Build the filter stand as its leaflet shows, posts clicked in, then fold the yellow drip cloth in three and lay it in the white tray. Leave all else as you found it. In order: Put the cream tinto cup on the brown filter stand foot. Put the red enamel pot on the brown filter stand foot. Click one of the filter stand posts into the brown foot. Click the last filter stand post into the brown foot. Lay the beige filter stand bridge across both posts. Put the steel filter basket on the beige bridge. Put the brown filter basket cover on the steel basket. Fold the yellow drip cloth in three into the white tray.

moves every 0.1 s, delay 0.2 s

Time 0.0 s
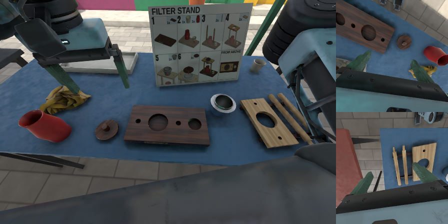C556 R635556290500600501401501484110e562520307 L462550302500600500401500484110e396528275

hold
B504500494
B515498479
B528496462
B537494449
B539494445
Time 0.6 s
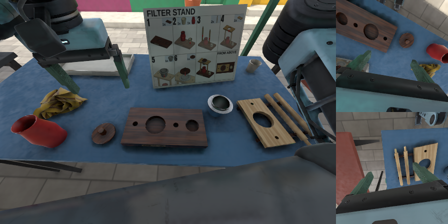C555 R635556290501600501401501484110e561520308 L462550302501600500401501484110e396528273

B535495450
B526496464
B512498483
hold
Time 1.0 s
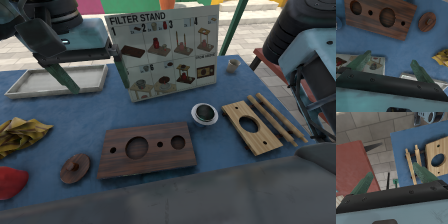C556 R635556290500600501401501484110e560520306 L462550302500600499401500484110e395527272

hold
hold
hold
hold
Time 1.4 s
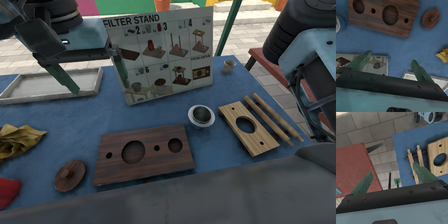C555 R635556290500600501401501484110e562520308 L462550302500600500401500484110e397528276

hold
hold
R510498500499498496474e502496499
R521496500497496492500e504495499
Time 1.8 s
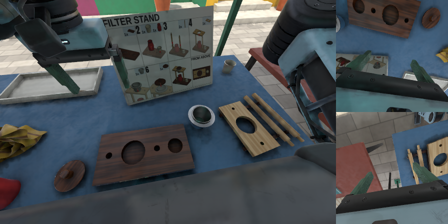C556 R635556290500600501401501484110e562520307 L462550302500600500401500484110e396528275

R530493499496493488500
R536491498495492485500
R539490499494492484500
R538489499494492484500
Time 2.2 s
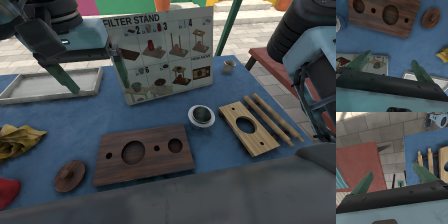C556 R645554290514599497404513476102e564519307 L462550302501600500401500484110e396528275

R537486500493491484500
R536484500492491484500
R535483501492492485500
R533483501492492485500
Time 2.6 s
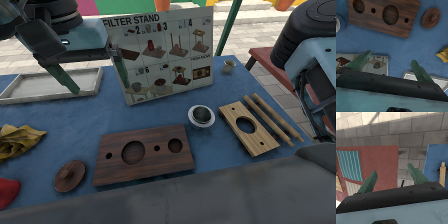C556 R662548290538592490413532462084e569523308 L462550302501600500401500484110e396528275

R532481502492491485500
R530479503491492485500
R529479504490492486500
R528478504490492486500
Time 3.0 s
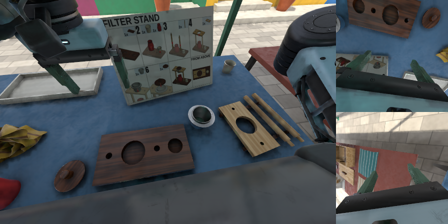C556 R676540290559580486428544447084e574528308 L462550302501600500401500484110e396528275

R527477505490492486500
R525476506489492486500
R523476508489493486500
R522476509489493486500
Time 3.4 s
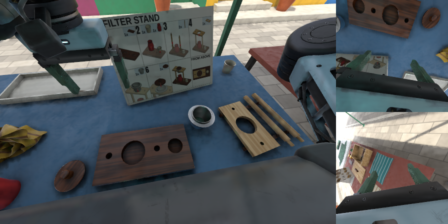C556 R687532292574565483442548434084e578532308 L462550302501600500401500484110e396528275

R520476509488493487500
R518476510488493487500
R517476512488493487500
R516476514487493487500
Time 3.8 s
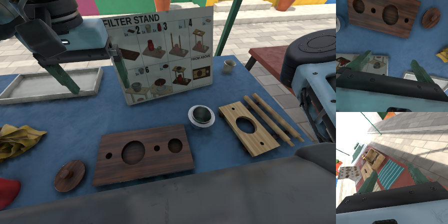C556 R698520296588543481462544419084e582536308 L462550302501600500401500484110e396528275

R514476514487493487500e507505499
R512477515487494488500e507506498
R511478516487494488500
R510478517487494487500
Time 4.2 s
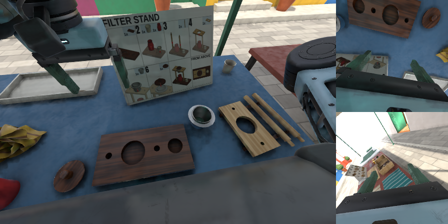C556 R704510301596524484476534409084e586539307 L462550302500600500401500484110e396527275

R508480519487494488500
R507480519487494488500
R506482520486494488500
R505483521486495488500
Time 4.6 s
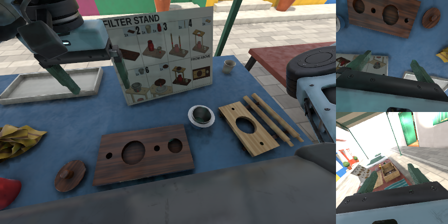C556 R708500310600501491491516402084e590543306 L462551302500600500401500484110e396528275

R504485522486495488500
R502486523486495488500
R501487523486495488500
R501489524486495488500
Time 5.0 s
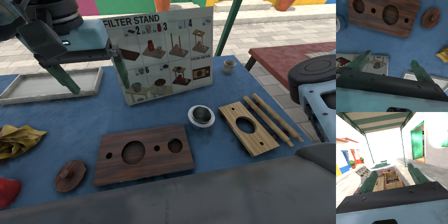C556 R710493320598482500499495400084e594547304 L462551302501600500401500484110e396528275

R500491524486495488500
R499493525486496488500
R498495525486496488500
R497496525486495488500
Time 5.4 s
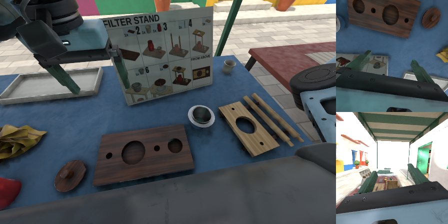C556 R710488330593466512503474404084e599551302 L462551302501600500401500484110e396528275

R497499525486496488500
R497501526486496488500
R496503526485496488500
R496505524485496488500
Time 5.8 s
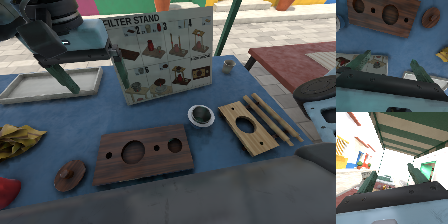C556 R709488341585454526502453412084e605556298 L462551302501600500401500484110e396528275

R495507524486495488500
R495509523486496488500
R495511523486496488500
R495514522486496488500
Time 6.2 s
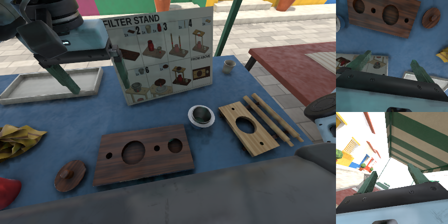C556 R707490352574447542497435424084e615562290 L462551302501600500401500484110e396528275

R496516520486496488500
R496518519486496488500
R496520517486496488500
R497521515486496488500
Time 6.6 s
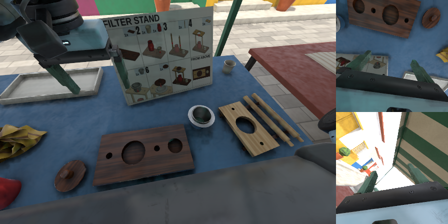C556 R705497361561446557487422439084e623564282 L462551302501600500401500484110e396528275

R497522513487496488500
R498522511488496488500e510499488
R498518508490497491500e509499490
R499513504493498494500e505500494
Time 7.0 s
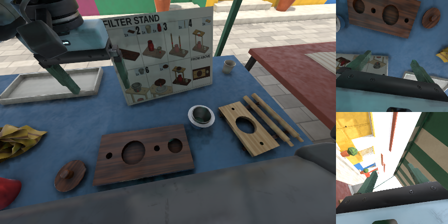C556 R704506367548448571475414455084e627564277 L462551302501600500401500484110e396528275

R499506502e503499498
hold
hold
hold
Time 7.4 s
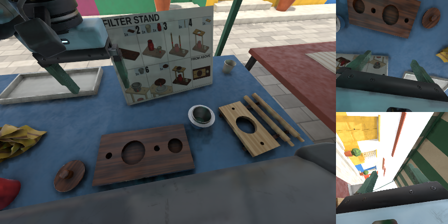C556 R704510368542451576469413461084e630563274 L462550302500600500401500484110e396528275

R489499508498497497500
R475498517497493495500
R463497525496491493500
R455497529495489491500
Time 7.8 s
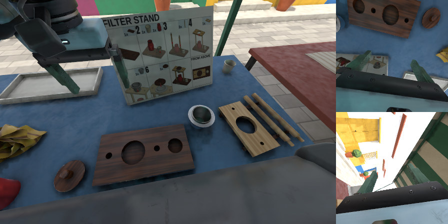C556 R700510371538451579468413462084e630563274 L462550302500600500401500484110e396528275

R451499530495488490500
R450501528495487490500
R449502527494487490500
R448503525493488489500
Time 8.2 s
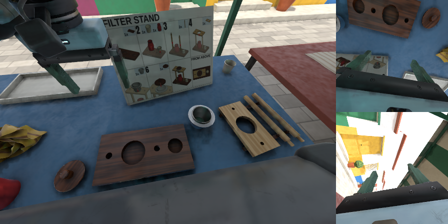C556 R681509383518453587463415462084e628562277 L462550302500600500401500484110e396527275

R447505523493487489500
R447507522493487489500e497492506
R447510520492487489500
R447512517492487489500
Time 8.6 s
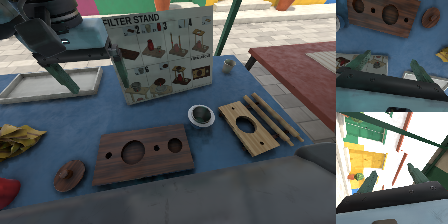C556 R658511394494461592457418463084e626560280 L462550302500600500401500484110e396527275

R448514515492488489500
R448516514491488489500
R450517511491488489500
R452518509491488489500
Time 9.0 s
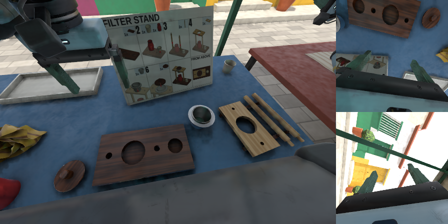C556 R634516402472476593450421464084e624558283 L462550302500600500401500484110e396527275

R454520507490489489500
R455521505490490488500
R457522502490490488500e496492506
R460523500489490488500e495491506
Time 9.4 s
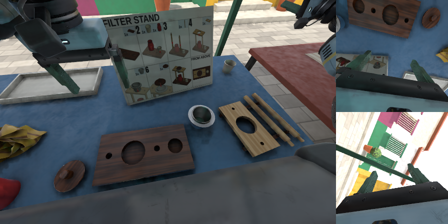C556 R613525406454495588443425466084e621555287 L462550302500600500401500484110e396527275

R464525499489491488500e494492507
R466526498489491488500
R468526496489492487500
R471526494489493487500
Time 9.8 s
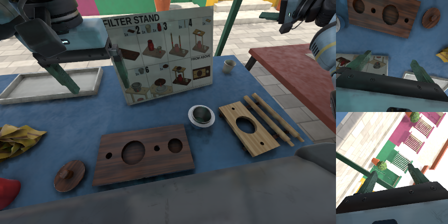C556 R596535406443519580434432469084e619552290 L462550302500600500401500484110e396527275

R475526493489493487500
R478526492489493486500
R481526491489494486500
R484526491489495486500
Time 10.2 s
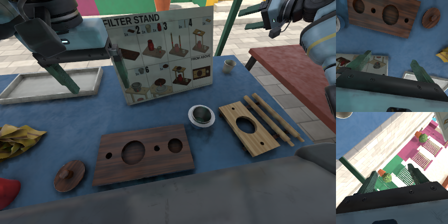C556 R584547404441543568425441472084e615550293 L462550302500600500401500484110e396527275

R488525490489496486500
R491524489489497485500
R494523488489498485500
R497522488490498485500
